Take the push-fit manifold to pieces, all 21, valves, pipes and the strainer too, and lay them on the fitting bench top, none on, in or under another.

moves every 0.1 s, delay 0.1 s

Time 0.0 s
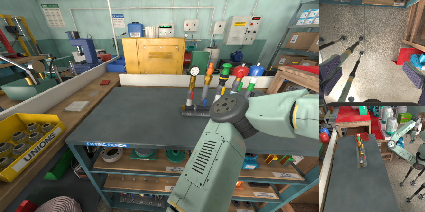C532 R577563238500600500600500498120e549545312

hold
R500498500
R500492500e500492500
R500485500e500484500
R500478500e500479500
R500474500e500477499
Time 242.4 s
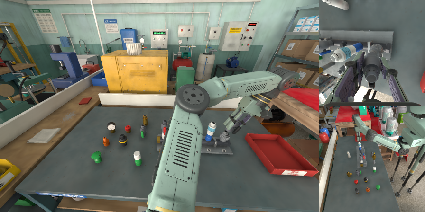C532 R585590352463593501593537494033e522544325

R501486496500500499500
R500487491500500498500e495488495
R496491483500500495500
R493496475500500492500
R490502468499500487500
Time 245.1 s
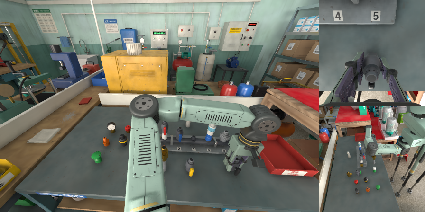C532 R577615320500600500600500494033e487555332

R500503499
R499502499
R499502500
R500502500
R500503500
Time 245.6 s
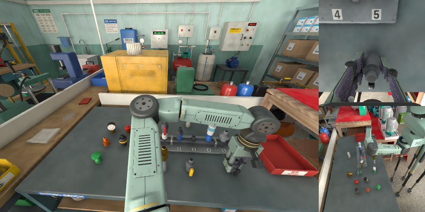C532 R576616320500600500600500494033e487556332

R500503501
R500502501
R500502500
R500502500
R500502500
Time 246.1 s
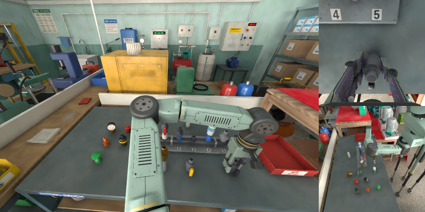C532 R576618320500600500600500494033e487557332

R500500500
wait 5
R500500500500500500520
hold
hold
hold
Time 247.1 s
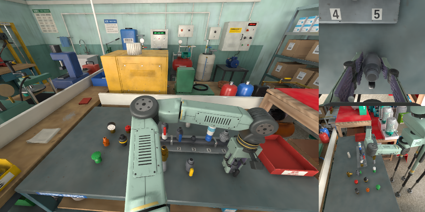C532 R576618320500600500600500494041e487557332

hold
hold
hold
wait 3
R500494500
R500487500
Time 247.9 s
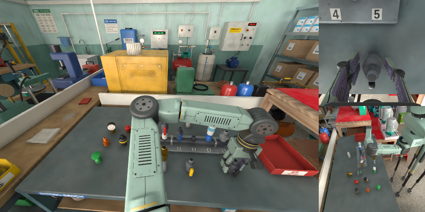C532 R576618320500600500600500494053e487557332

R500481500
R501477500
R501471501
R500466502
R499459503
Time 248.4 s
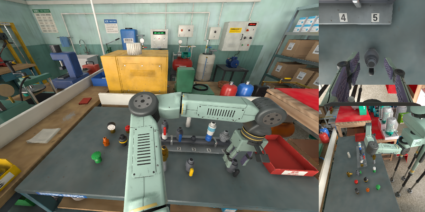C532 R577606320500600500600500494054e487552330

R497455506
R492457513
R487462520
R485473527
R484483531
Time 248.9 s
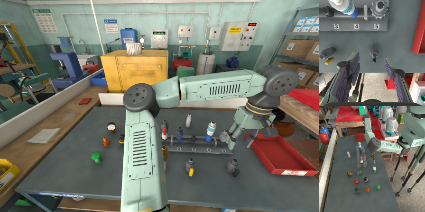C532 R573584325500600500600500494053e485543327

R485490533
R486493532
R487495531
R488499528
R490505526
